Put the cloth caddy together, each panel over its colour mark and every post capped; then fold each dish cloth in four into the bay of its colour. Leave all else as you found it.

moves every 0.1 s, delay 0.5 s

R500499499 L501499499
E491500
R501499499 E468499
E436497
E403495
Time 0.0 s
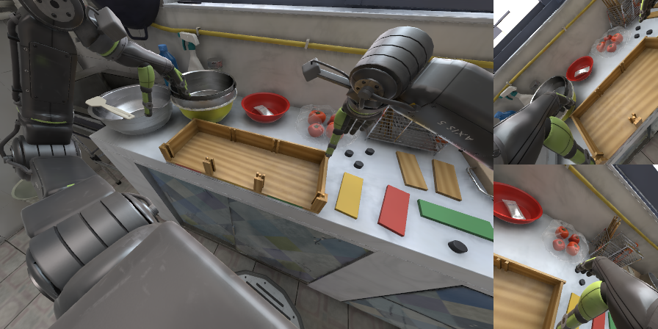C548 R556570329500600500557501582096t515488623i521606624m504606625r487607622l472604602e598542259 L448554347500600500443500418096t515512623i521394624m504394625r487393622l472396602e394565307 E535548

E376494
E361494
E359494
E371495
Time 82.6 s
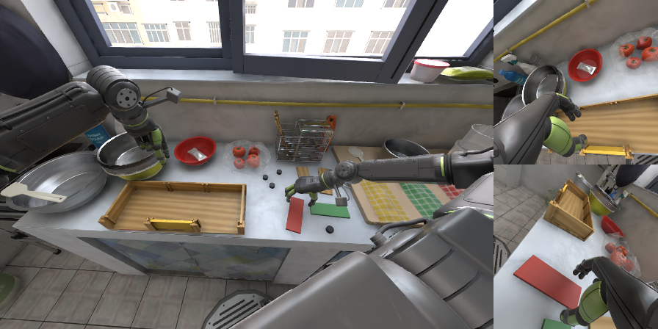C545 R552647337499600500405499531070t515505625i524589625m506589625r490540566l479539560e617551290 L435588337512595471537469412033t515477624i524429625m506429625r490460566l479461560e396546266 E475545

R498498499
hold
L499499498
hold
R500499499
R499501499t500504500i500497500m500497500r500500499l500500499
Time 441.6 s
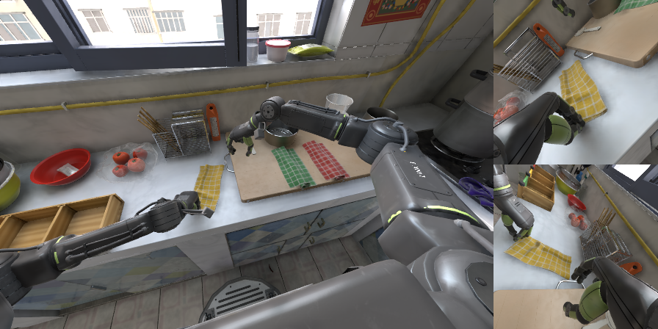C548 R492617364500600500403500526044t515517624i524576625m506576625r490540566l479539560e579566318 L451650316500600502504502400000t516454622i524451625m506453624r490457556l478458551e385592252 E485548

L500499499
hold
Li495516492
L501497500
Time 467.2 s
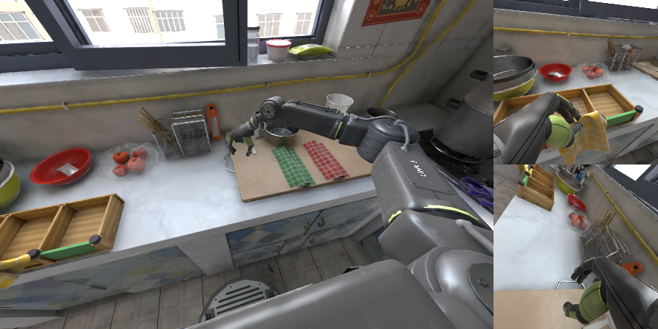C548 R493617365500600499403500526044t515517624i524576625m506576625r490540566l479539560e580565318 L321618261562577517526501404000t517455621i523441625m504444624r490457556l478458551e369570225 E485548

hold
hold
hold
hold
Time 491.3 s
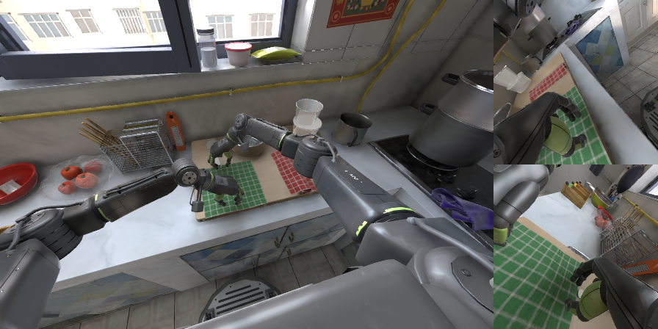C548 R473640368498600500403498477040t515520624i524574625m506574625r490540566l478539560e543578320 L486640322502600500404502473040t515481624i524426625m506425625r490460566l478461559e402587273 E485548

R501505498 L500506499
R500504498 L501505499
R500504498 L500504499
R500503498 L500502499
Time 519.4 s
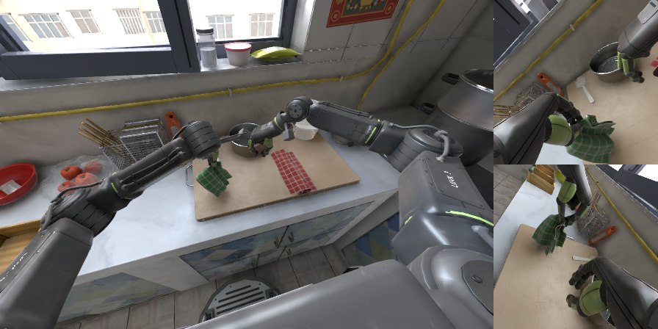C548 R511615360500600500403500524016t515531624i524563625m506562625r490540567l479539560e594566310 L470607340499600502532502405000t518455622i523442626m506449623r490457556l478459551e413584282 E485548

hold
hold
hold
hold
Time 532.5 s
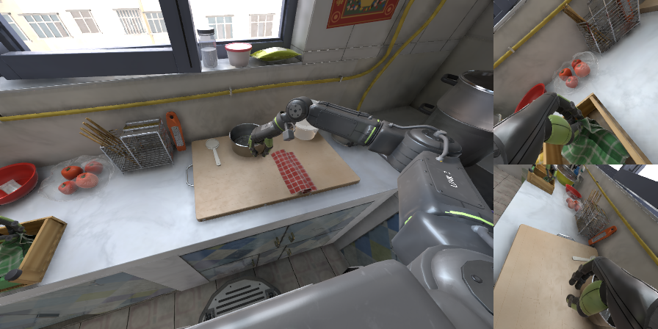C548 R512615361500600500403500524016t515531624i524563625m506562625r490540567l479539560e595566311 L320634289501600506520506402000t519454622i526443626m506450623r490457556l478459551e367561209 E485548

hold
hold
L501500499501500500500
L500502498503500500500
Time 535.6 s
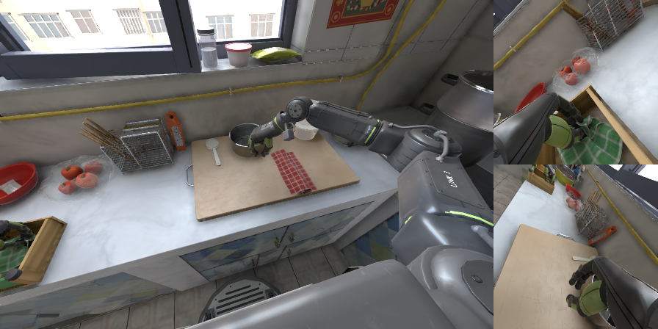C548 R512615361500600500403500524016t515531624i524563625m506562625r490540567l479539560e595566311 L318643288497599514520514403014t514468625i524440625m506438625r490459564l479461559e368565209 E485548

L501485500
L501483500499500500500
L502482499497500500500
L501480498496500499500
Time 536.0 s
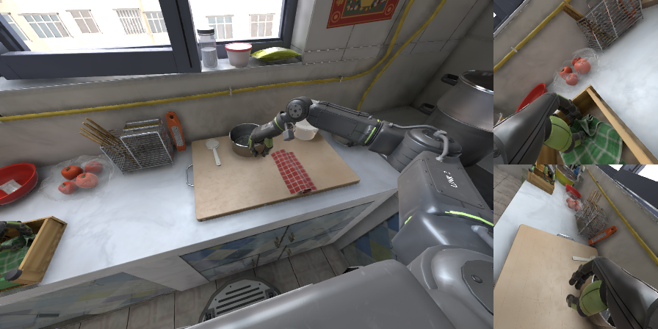C548 R512615361500600500403500524016t515531624i524563625m506562625r490540567l479539560e595566311 L318641288497599514520514403021t515471625i524436625m506435625r490460565l479461559e368564208 E485548

L501479497495500499500
L502482497496500499500
L502486498497500500500
L501491498
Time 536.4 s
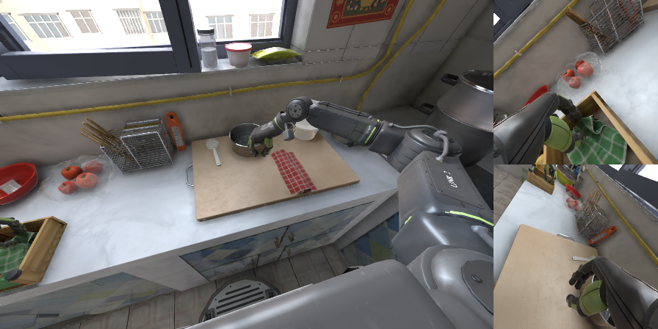C548 R512615361500600500403500524016t515531624i524563625m506562625r490540567l479539560e595566311 L318634288497599512520512403021t515471625i524436625m506435625r490460566l479461559e368561206 E485548

hold
hold
hold
L505496501499501500500
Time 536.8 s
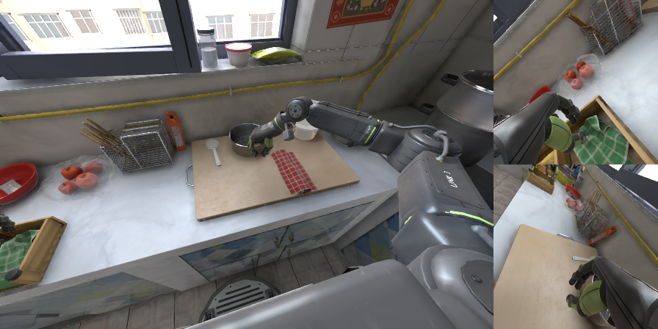C548 R512615361500600500403500524016t515531624i524563625m506562625r490540567l479539560e595566311 L318627287499600506520506402021t515471625i524436625m506435625r490460566l479461559e367559205 E485548

L510493502499502500500
L516488504499503499500
L523485505498505499500
L532484508497507500500
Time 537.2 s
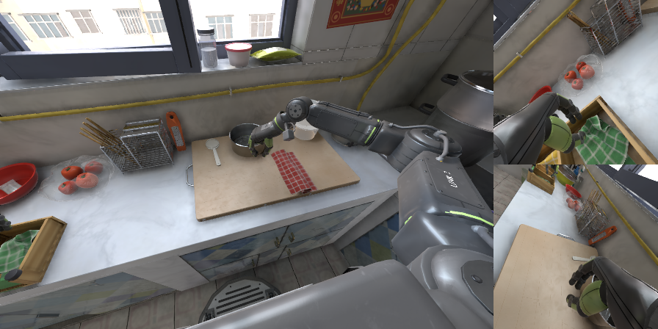C548 R512615361500600500403500524016t515531624i524563625m506562625r490540567l479539560e595566311 L318626287498600505520505402021t515471625i524436625m506435625r490460566l479461559e368559204 E485548

L538484510498508500500t500498499m500501499
L543488512498508500500t500494499i500502500m500503499r500500499
L545491513499508500500t500499500i500499500m501500500r500500501
L545494513500508500500t500494498i500502499m500502499r500500499
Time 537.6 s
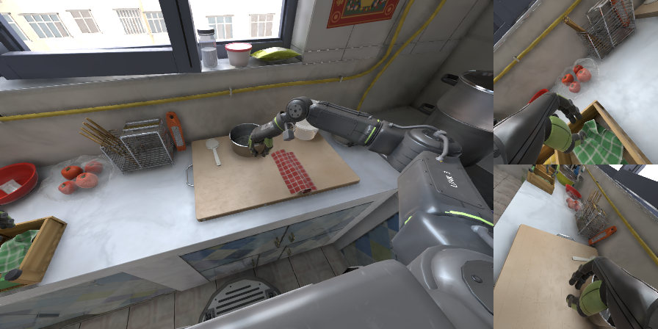C548 R512615361500600500403500524016t515531624i524563625m506562625r490540567l479539560e595566311 L324622288500600503515503401021t515471625i524436625m506435625r490460566l479461559e368558203 E485548

L546496512500508499500t500499500i500504500m500503500r500500501
L547497512500508499500t501492498i499504499m500504499r500500499l500500499
L547497512500507500500t502482494i498508498m499508497r500500497l500500498
L547497511500507500500t500502501i500500501m500501501r500500501l500500501
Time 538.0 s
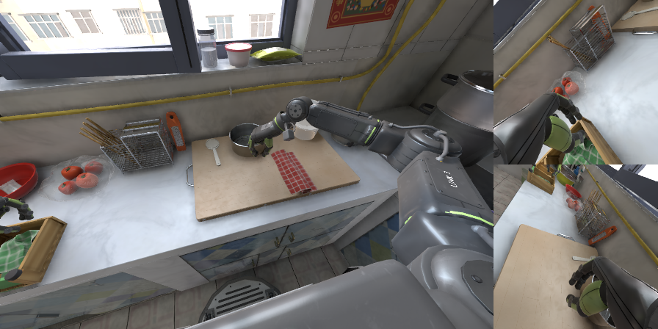C548 R512615361500600500403500524016t515531624i524563625m506562625r490540567l479539560e595566311 L344617294499600500502500400017t515468624i524436625m507436625r490460566l479461559e368556201 E485548

L547497510500508499500t499500500i500501500m500501500r500499500l501500500
L546497510500508499500t499508504i501500501m501500502r500500502l500500501
Re500500501 L546497511500508500500t500497499i500502499m500502499r499500500e498502516
L547498512500508500500t502485494i499508497m499507497r500500498l500499498
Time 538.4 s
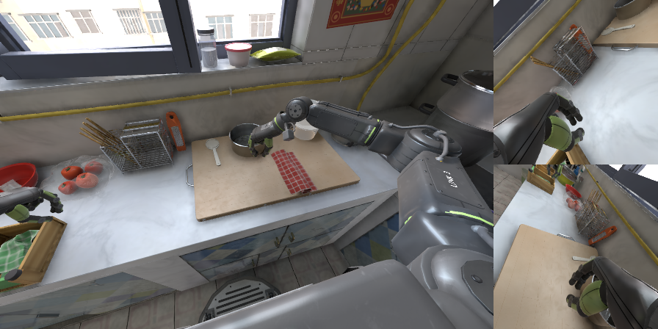C548 R512615361500600500403500524016t515531624i524563625m506562625r490540567l479539560e595566311 L361616299499600500492500400002t516459622i523441624m506441623r490460565l479461558e368557202 E485548

L547497513500508500500t500499500i500499500m499500500r500500501l501500500
L548498511500508500500t500494498i500502499m500503499r500500499l501500499
L548498510501507499500t499505504i501500502m501500503r500500502l500500502
L548499510501507499500i501500502m501501502r500500501l500500501
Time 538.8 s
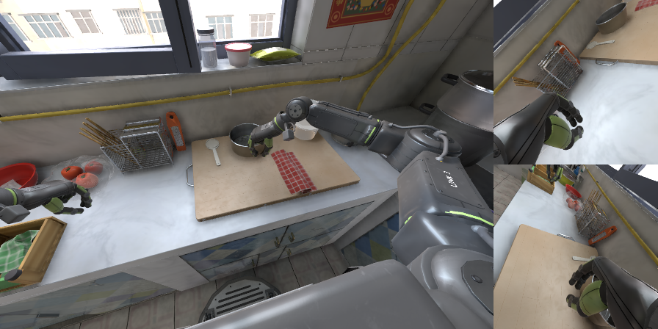C548 R512615361500600500403500524016t515531624i524563625m506562625r490540567l479539560e595566311 L381616304500600500480500402004t515461623i523442625m506443624r490460566l478461559e367558206 E485548

L547500511501508498500t499502502i500501501m500502501
L546501512501508498500t500498500i500505500m500504500
L546502511502508497500
L548503509502508497500t501493498i499503499m500503499e507506532
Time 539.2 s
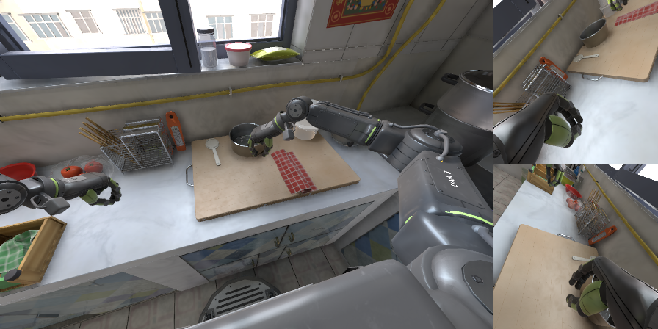C548 R512615361500600500403500524016t515531624i524563625m506562625r490540567l479539560e595565311 L401615310500600500469500405000t516456622i523444624m506446624r490460565l479461559e367560216 E485548

L547503508502508497500t502480492i498508496m499509495r500500497l500500498
L546502509502507498500t504468484i496513493m498514491
L546503509502507497500t504467482i496515493m498516491r500500497l501500497
L546502508502508497500i497515493m498515491r500500497
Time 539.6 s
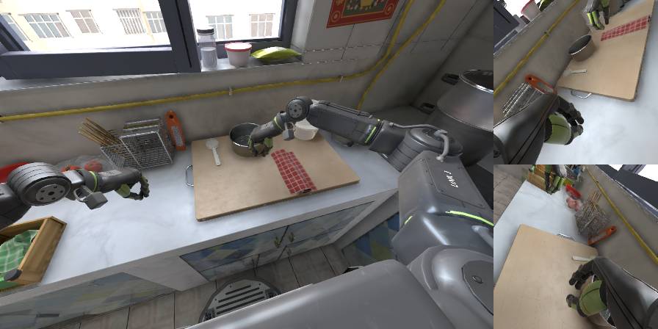C548 R512615361500600500403500524016t515531624i524563625m506562625r490540567l479539560e595565311 L423616316504600502457504410000t515458624i524448626m506448626r490460566l479461560e368564229 E485548

L545502507502508497500i499517492r500500497l501499498
L545502508502508497500r500500497l500500498
L546503509502507497500i494513494r500500497l500500498e520507533
R501500500 L546503509502507497500t502483489i495508496m499507496l500500498e522508532
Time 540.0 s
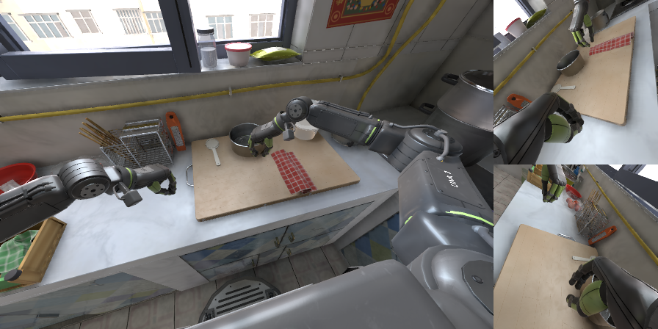C548 R512615361500600500403500524016t515531624i524563625m506562625r490540567l479539560e594565311 L441618320507600504449507415000t515454623i520447625m507449625r490460563l479461557e372568242 E485548

R503500501501499500500 L544502509503508497500r500499497l500499498e525510530
R507502503502498500500 L545502510502508497500l500499498e526509529
R511503505503497500500t500503500i500497500m500497500 L545502510502508497500l500499498
R515506508504495501500t501508498i500496498m500496498r500500499l500500499 L546502510502507497500r499499499
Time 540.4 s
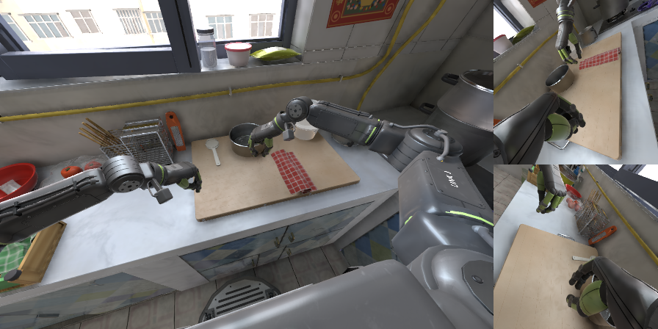C548 R512615361500600500403500524016t515531624i524563625m506562625r490540567l479539560e594565311 L461619324512599505439511421000t517441618i525454622m505457620r490460560l479461555e380572256 E485548

R517507510505494501500t500504500i500495500m500496500 L546502509502507497500l500499499
R520508513505494501500t500504499i500497499m500498499 L545502509503508497500r500498499
R521508514506493501500t501511496i499494498m500494498r500500497l500500498 L544503509503507497500
R521510513506493501500t500501501i500496501m500496501r500500501l500500501 L544504509503507498500
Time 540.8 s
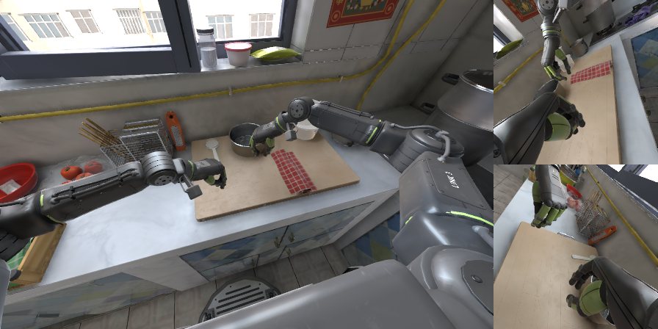C548 R514616363500600502402500522015t515532624i524562626m506562625r490540567l479539560e595566310 L480621329517598506431516429000t518441618i525453623m506458620r490459557l478459552e391575269 E485548

R520511512506494501500i500499501r500500501l500500501 L544506509503506498500e537505518
R518511511506494500500t499497503i501498501m500498502 L544508510504505498500e539505516
R516511511505495500500t499502501i500496500m500496500 L544509510505505498500
R514513509505496500500t500505500 L543510509505504498500
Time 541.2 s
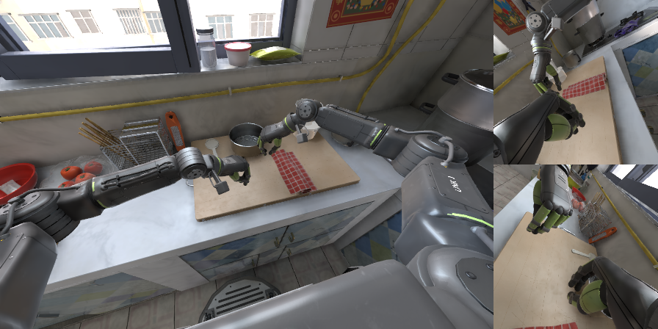C548 R523620369498600510401497512002t516540622i523556624m506557624r490540565l479539559e597569307 L500622333521598506424521438000t518441618i525453623m506458620r490457556l478458551e405579279 E485548

R513514508505496500500t501512496i498494498m500494497r500500499l500500499 L542511508505504498500
R512514507504497500500t503524490i497489495m499488494r500500497l501500497 L540511508505503498500
R510514506503497501500t505534482i496483492m498483490 L536512507505503499500
R507514504503498500500i496484492r500500497l501501497e497504501 L528513506504502499500
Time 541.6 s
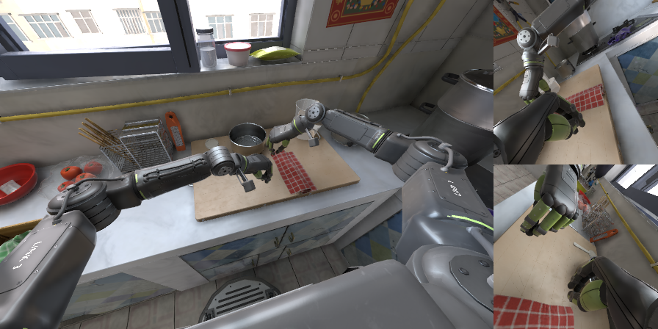C548 R531626375495598518400495502000t515540625i524552626m506552626r490540566l479539560e598572306 L522626339524596510419526447000t518441618i525453623m506458620r490457556l478458551e421582286 E485548

R504513503502499500500t504529485i497485493m498486492r500500497l501500497 L521513504503501499500
R501511502501499500500t504526486m499488493r500500497l500500498 L512513501
R499511500t504527486r500500497l500500498 L506512499
R499509499t505530484i499482492m500486492r500501497l500501498 L502511499501500500500
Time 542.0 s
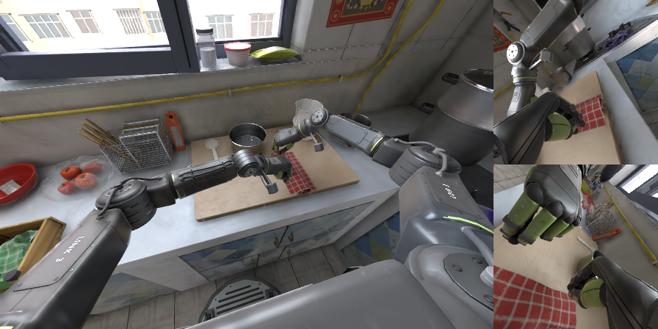C548 R536632378494597523400494497000t515545624i523551625m507549625r490540563l479539557e597575306 L537631342526595514417530452000t518441618i525453623m506458620r490457556l478458551e438585288 E485548

R499507498t506531483i500481491m500486491l500501498 L501509499
R499505498t505529484i498483492r499501498l500501498 L500505499
R499502499t503520490i496488495m500491495r499501499l500501499 L500503498
R499500499t502517492i496490496m499493496r499502499
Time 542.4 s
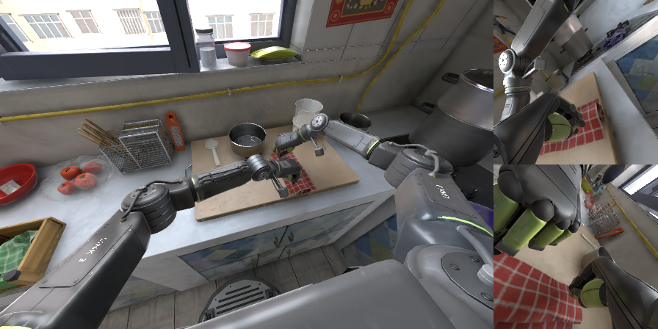C548 R537639380493597524400494496000t513545623i519552625m504548624r491540560l479539554e595577306 L544638344527595516417531454000t518441618i525453623m506458620r490457556l478458551e446588287 E485548

Rt501516492i495491496r500501500l500500501
Rt502517492i496489495m500492495r500501501
Rt503520490i496487494m501491494
Rt503521489m500490494
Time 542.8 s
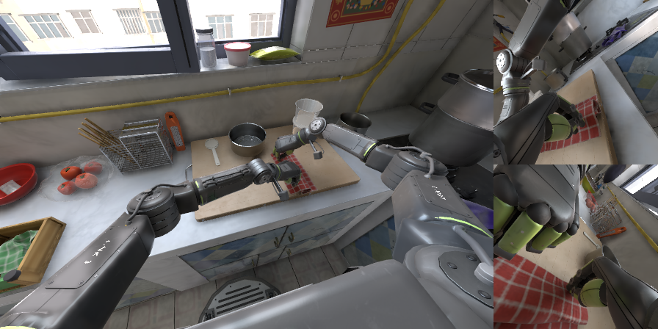C548 R537641380493597524400494496000t516548623i525550625m506548624r490541557l479541552e595578306 L545641344527595516417532454000t518441618i525453623m506458620r490457556l478458551e447590287 E485548

Ri496486494
Rt504526485i494484492m501489493r500500499l500501499 L498498498
Rt502520489i494488494m500492495
Rt502518491i495490495m500493496
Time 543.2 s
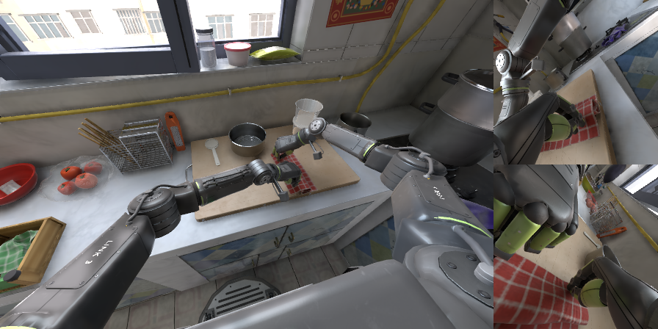C548 R537641380493597524400494496000t515548623i524551626m505547624r490542558l478541553e595578306 L545641344527595516417532454000t518441618i525453623m506458620r490457556l478458551e447590287 E485548

Rt503520489i496487494m500492495 L499499498
Rt504525485i495483492m500489493
Ri494486493m501491494r500501499
R499499498t503515491i495490495m500495497l500500499 L498500498
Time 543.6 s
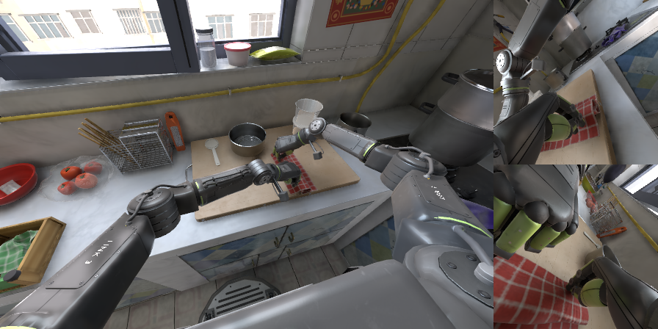C548 R537641380493597524400494496000t515551622i524550625m505546623r490542557l478542552e595578306 L544641344527595516417532454000t518441618i525453623m506458620r490457556l478458551e447590287 E485548

R499501498t503514492m500496498 L498502498e501498501
R498503498 L497504498
R497505498t503514491l501500500 L497505498
R498505497t504517489i495488494m499494496 L497506497
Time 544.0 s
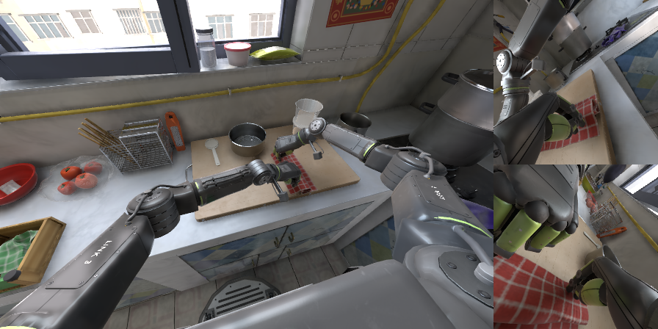C548 R537641380493597524400494496000t515558618i524546624m505540619r490543557l478542552e595578306 L544641344527595516417532454000t518441618i525453623m506458620r490457556l478458551e447590287 E485548

R499503498 L498505497
R500502498 L498503498
R499501499t503516490i494489495m499494497r500500499 L499502499
R499500499
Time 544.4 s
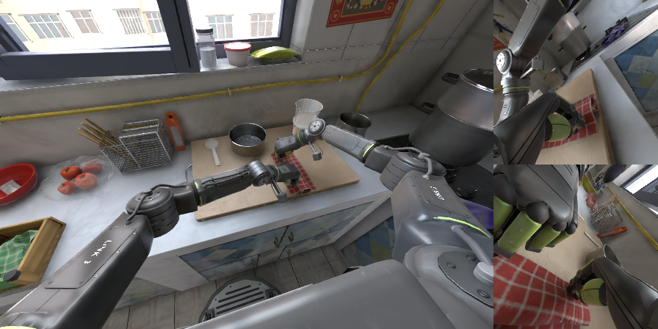C548 R536643380493597524400494496000t515558618i524546624m505540620r490543556l478542551e594579306 L544643344527595516417532454000t518441618i525453623m506458620r490457556l478458551e446590287 E485548

Ri494490495 Li495509496
Rm499494496
hold
Li496510495m499505497
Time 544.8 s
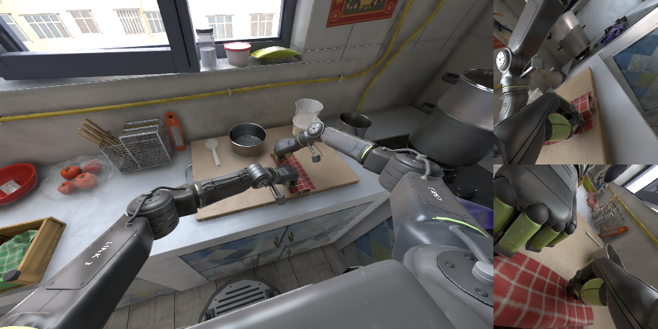C548 R536644379493597525400494496000t517558618i525546624m505540620r490543556l478542551e594580306 L543645343527595516417532454000t518441618i525453623m506458620r490457556l478458551e447591286 E485548

Ri494489494
hold
Li495508496
hold
hold
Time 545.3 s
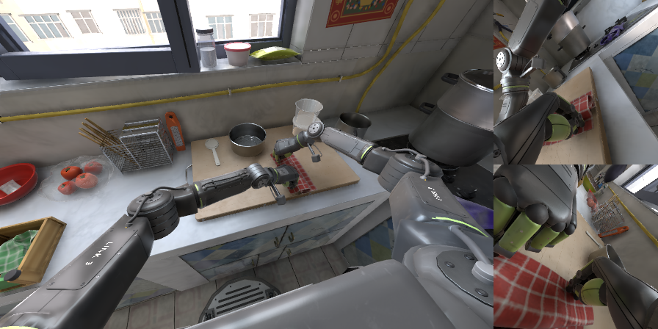C548 R536644380493597524400494496000t516558618i525546624m505540620r490543556l478542551e594580306 L543645344528595516417532454000t517441618i525453623m506458620r490457556l478458551e447591286 E485548

Li495508496
hold
hold
Li496510495
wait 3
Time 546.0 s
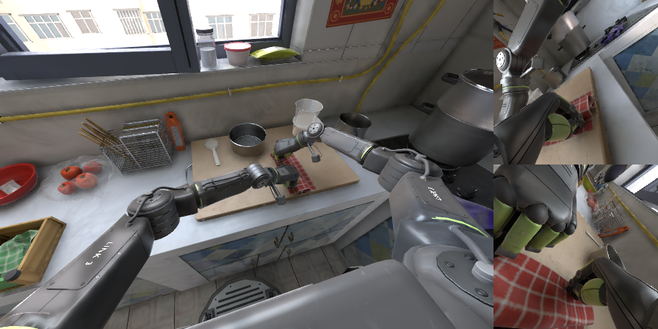C548 R536644379493597524400494496000t516558618i525545623m505540620r490543556l478542551e594580306 L543645344528595516417532454000t516440618i524453623m505458619r490457556l478458551e447591286 E485548

R498499498 L497501498
R495499497 L494500498
R492500496i495490495 L491501496
R488500494 L488501494
R486500493i496489495 L486501493
R485500493i497487494 L485501493
R485500493 L484500493
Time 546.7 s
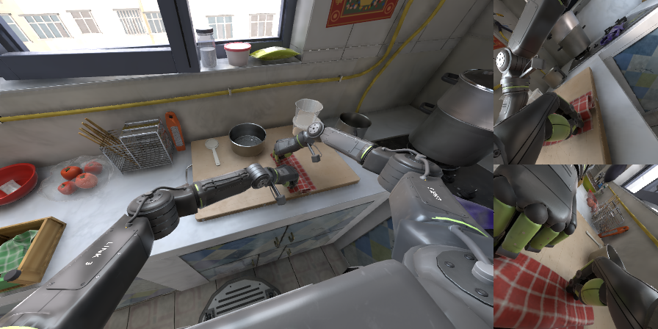C548 R536644379493597524400494496000t516558618i524545623m505540620r490543556l478542551e594580306 L542645343528595516417532454000t515440618i522452623m505459619r490457556l478458551e446591286 E485548

R485500492 L485500492
R485500492i496489494 L485501492
R485501492 L485501492
R485501493e497498502 L484501492
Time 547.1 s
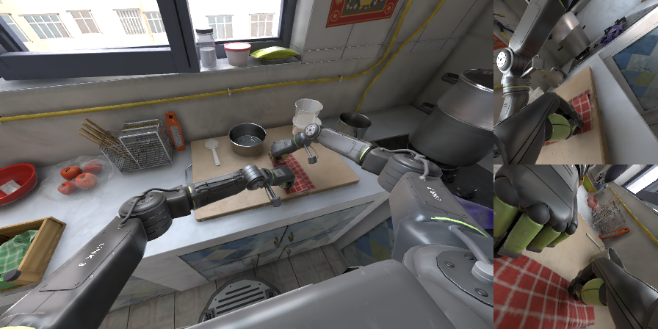C548 R531644377493597525400494496000t514558618i522546624m505539619r490543556l478542551e594580306 L538645341528595517417532454000t515440618i522452623m505459619r490457556l478458551e440592285 E485548

R485500493 L485501492
R486500493 L485501493
R486500492 L486501493
R486500492 L486501493
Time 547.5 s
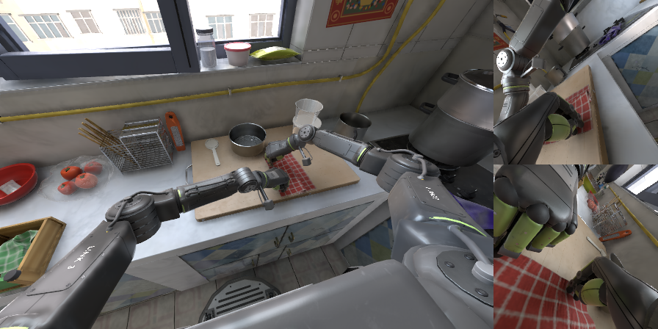C548 R525644374493597525400494496000t515558618i522545623m505539619r490543556l478542551e593581307 L532645339528595517417532454000t515440618i522452623m505459619r490457556l478458551e433594284 E485548

R485499493 L485501493
R484499494 L484501494
R484500495 L484501494
R485500495 L484501494
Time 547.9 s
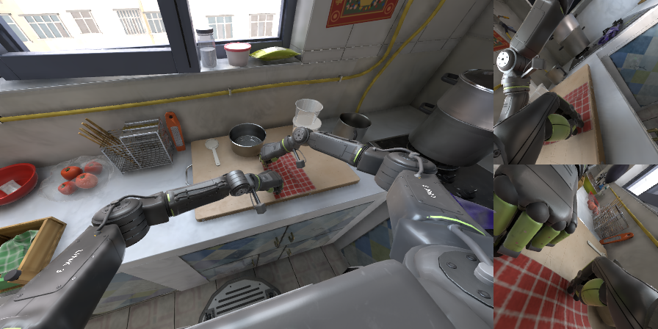C548 R520645372493597525400494496000t515558618i522545623m505539619r490543556l478542551e592580308 L527645336528595517417532454000t515440618i522452623m505459619r490457556l478458551e426595282 E485548

R485500494 L485501494
R485500494 L485501495
R486500495 L485501495
R486500495 L484501494e487494498
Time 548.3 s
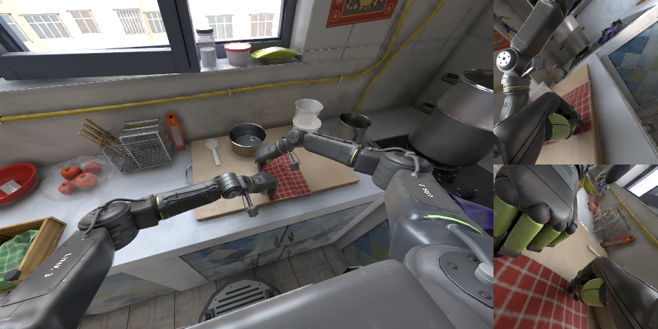C548 R514645370493597524400494496000t515558618i522545623m505539619r490543556l478542551e590580309 L521645334528595517417532454000t515440618i522452623m505459619r490457556l478458551e420595280 E485548

R485500494 L484501494e487494497
R484500494 L484501495
R485499495 L485501494
R486499495 L485501495
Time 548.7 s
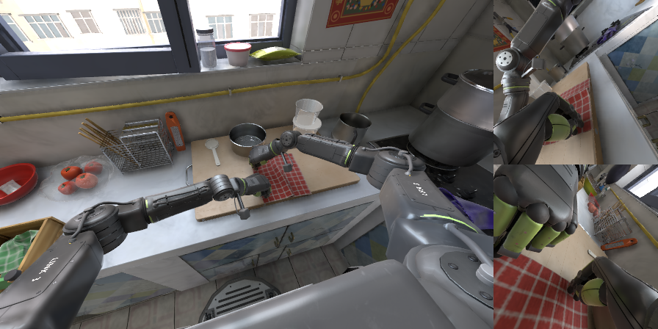C548 R508645368493597524400494496000t515558618i522545623m505539619r490543556l478542551e588581310 L515645332528595517417532454000t515440618i522452623m505459619r490457556l478458551e415594278 E485548

R487499495e494498504 L486500496
R490499496 L489500496
R494500497 L493500497
R497500498
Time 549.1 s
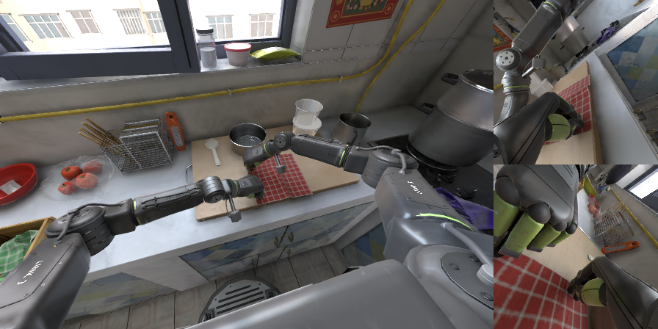C548 R502645366493597524400494496000t515558618i522545623m505539619r490543556l478542551e585581312 L509645330528595517417532454000t515440618i522452623m505459619r490457556l478458551e409593276 E485548

hold
L499500499
hold
hold
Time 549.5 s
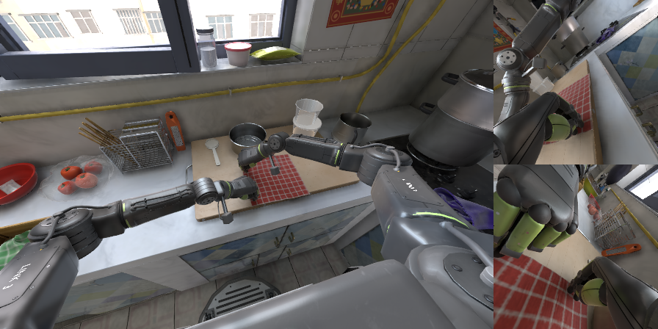C548 R497644365493597524400494496000t515558618i522545623m505539619r490543556l478542551e583580313 L504644329527595517417532454000t515440618i522452623m505459619r490457556l478458551e406591274 E485548

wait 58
R497499498 L497501498
R494499497 L495501497
R489499496 L490501496
R486499495 L486501496
R484499495 L484501496
R483499495 L484501495
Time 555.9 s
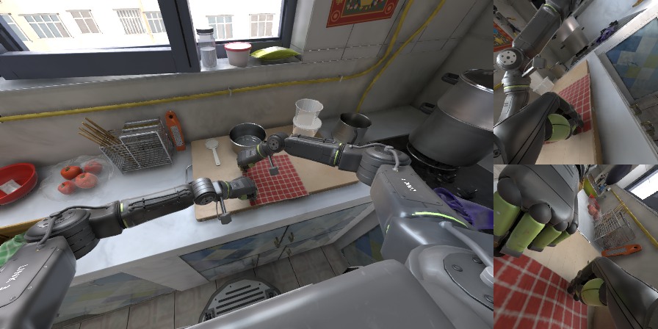C548 R497644365493597524400494496000t515558618i522545623m505539619r490543556l478542551e583580313 L503644329527595516417532454000t515440618i522452623m505459619r490457556l478458551e405591274 E485548

R482499495 L483501494
R483499495 L483501494
R483500495 L483501494
R483500495 L483501494
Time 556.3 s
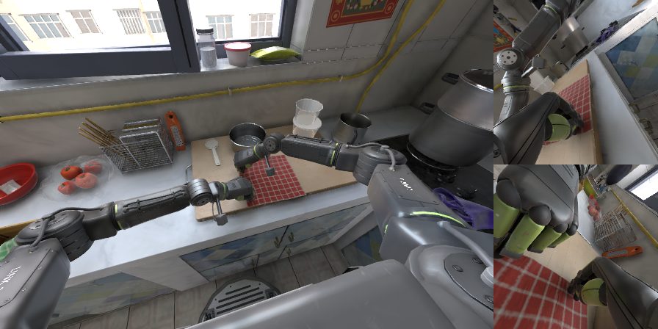C548 R492644363493597524400494496000t515558618i522545623m505539619r490543556l478542551e579581314 L499644328528595517417532454000t515440618i522452623m505459619r490457556l478458551e401590272 E485548

R483500495 L483500494
R484500495e487499504 L484500495
R484500495e487498504 L484501495
R483500495 L484501495
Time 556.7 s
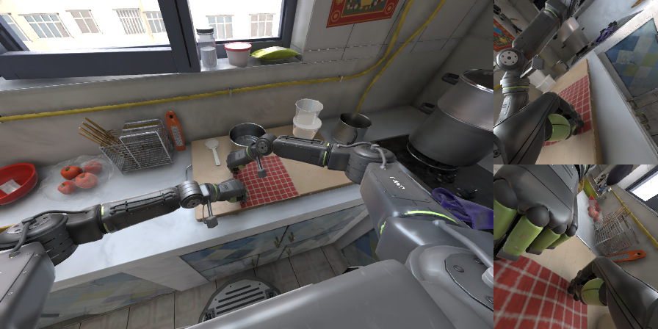C548 R485644361493597524400494496000t515558618i522545623m505539619r490543556l478542551e575581316 L493644326528595517417532454000t515440618i522452623m505459619r490457556l478458551e396588269 E485548

R483499495 L484501494
R483499494 L483501494
R484499494 L483501494e490488495
R484499494 L483502495e491489495
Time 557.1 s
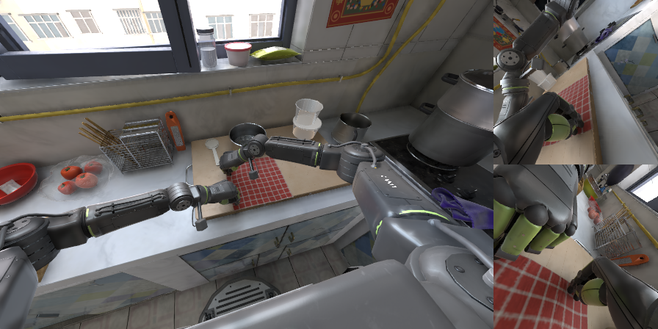C548 R478644360493597524400494496000t515558618i522545623m505539619r490543556l478542551e569581318 L486645324527595517417532454000t515440618i522452623m505459619r490457556l478458551e392585266 E485548

R484499495 L484501495
R484499496 L484501494
R484499495 L484501494
R483499494 L484501494
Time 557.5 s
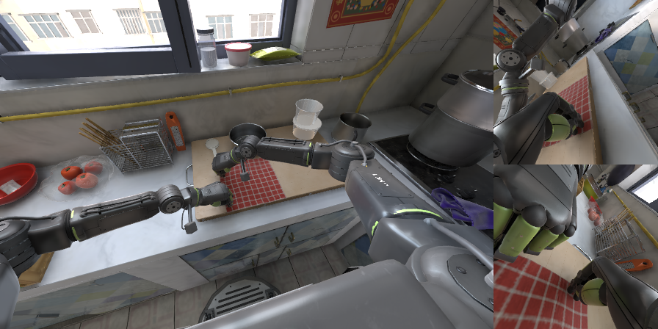C548 R471644358493597524400494496000t515558618i522545623m505539619r490543556l478542551e564582319 L479645322528595517417532454000t515440618i522452623m505459619r490457556l478458551e387581263 E485548

R483499495 L483501494
R484499495 L483501494
R485499495 L485501495
R486499496 L488501495
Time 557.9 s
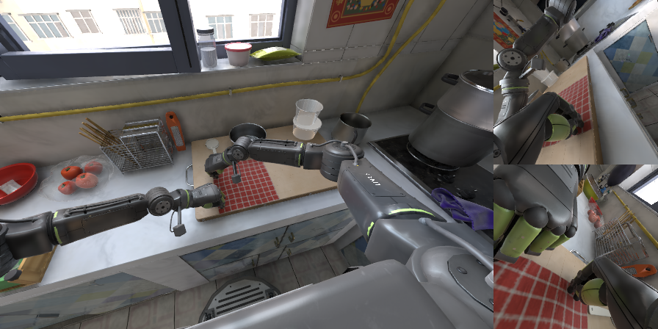C548 R463644355493597524400494496000t515558618i522545623m505539619r490543556l478542551e559582319 L471645320528595517417532454000t515440618i522452623m505459619r490457556l478458551e383578259 E485548

R490499496 L491501496
R494499497 L494501497
hold
L500501499
